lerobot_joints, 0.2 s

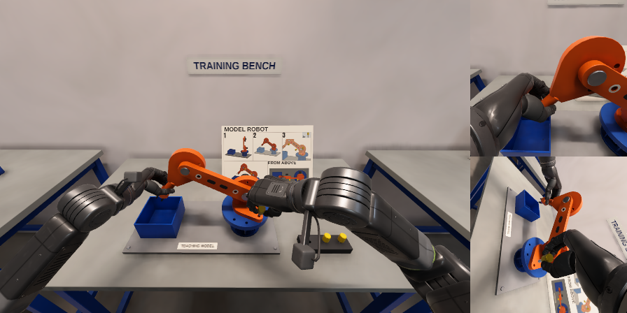R joints 60 35 -41 134 52 -88 9, 418 -71 1011, 39 -2 -92, 49 85 18, 11, tips 16 34 124, 24 60 125, 5 60 125, -10 42 56, -22 42 51. L joints 32 47 -18 124 37 -64 70, 526 204 992, 40 -55 -74, -91 -31 -26, 15, tips 16 -34 124, 22 -62 125, 4 -66 125, -12 -72 121, -29 -63 109. Torso joints 258. Base. Head 0 29. Camera 119 -1 1368, 84 0 -54, 0 -100 0
{"right_j1.pos": 59.7, "right_j2.pos": 34.8, "right_j3.pos": -41.1, "right_j4.pos": 134.2, "right_j5.pos": 52.2, "right_j6.pos": -88.1, "right_j7.pos": 8.8, "right_grip.pos": 11, "right_thumb_x.pos": 15.8, "right_thumb_y.pos": 34.3, "right_thumb_z.pos": 124.2, "right_index_x.pos": 24.1, "right_index_y.pos": 59.7, "right_index_z.pos": 124.7, "right_middle_x.pos": 5.3, "right_middle_y.pos": 60.2, "right_middle_z.pos": 125.0, "right_ring_x.pos": -10.0, "right_ring_y.pos": 42.4, "right_ring_z.pos": 56.1, "right_little_x.pos": -21.8, "right_little_y.pos": 41.7, "right_little_z.pos": 50.7, "left_j1.pos": 31.7, "left_j2.pos": 46.9, "left_j3.pos": -17.7, "left_j4.pos": 124.4, "left_j5.pos": 36.5, "left_j6.pos": -64.1, "left_j7.pos": 69.6, "left_grip.pos": 15, "left_thumb_x.pos": 15.5, "left_thumb_y.pos": -34.0, "left_thumb_z.pos": 123.6, "left_index_x.pos": 21.6, "left_index_y.pos": -61.6, "left_index_z.pos": 125.1, "left_middle_x.pos": 4.5, "left_middle_y.pos": -65.7, "left_middle_z.pos": 124.5, "left_ring_x.pos": -11.9, "left_ring_y.pos": -72.0, "left_ring_z.pos": 121.4, "left_little_x.pos": -28.6, "left_little_y.pos": -63.2, "left_little_z.pos": 109.4, "t1.pos": 258.0, "forward.pos": 0.0, "left.pos": 0.0, "turn_left.pos": 0.0, "pan.pos": -0.1, "tilt.pos": 28.6}

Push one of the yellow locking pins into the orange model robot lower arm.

{"right_j1.pos": 63.1, "right_j2.pos": 31.2, "right_j3.pos": -44.6, "right_j4.pos": 134.2, "right_j5.pos": 50.1, "right_j6.pos": -87.5, "right_j7.pos": 4.1, "right_grip.pos": 0, "right_thumb_x.pos": 18.5, "right_thumb_y.pos": 60.8, "right_thumb_z.pos": 113.2, "right_index_x.pos": 21.1, "right_index_y.pos": 47.2, "right_index_z.pos": 120.2, "right_middle_x.pos": 5.2, "right_middle_y.pos": 45.0, "right_middle_z.pos": 117.3, "right_ring_x.pos": -10.3, "right_ring_y.pos": 41.8, "right_ring_z.pos": 56.4, "right_little_x.pos": -21.1, "right_little_y.pos": 40.9, "right_little_z.pos": 51.2, "left_j1.pos": 31.6, "left_j2.pos": 47.1, "left_j3.pos": -17.4, "left_j4.pos": 124.2, "left_j5.pos": 37.2, "left_j6.pos": -64.1, "left_j7.pos": 69.6, "left_grip.pos": 0, "left_thumb_x.pos": 19.3, "left_thumb_y.pos": -66.1, "left_thumb_z.pos": 107.7, "left_index_x.pos": 20.2, "left_index_y.pos": -43.5, "left_index_z.pos": 117.8, "left_middle_x.pos": 4.6, "left_middle_y.pos": -57.9, "left_middle_z.pos": 122.2, "left_ring_x.pos": -12.4, "left_ring_y.pos": -66.2, "left_ring_z.pos": 119.6, "left_little_x.pos": -23.0, "left_little_y.pos": -64.0, "left_little_z.pos": 109.2, "t1.pos": 258.0, "forward.pos": 0.1, "left.pos": 0.0, "turn_left.pos": 0.0, "pan.pos": 0.0, "tilt.pos": 28.6}
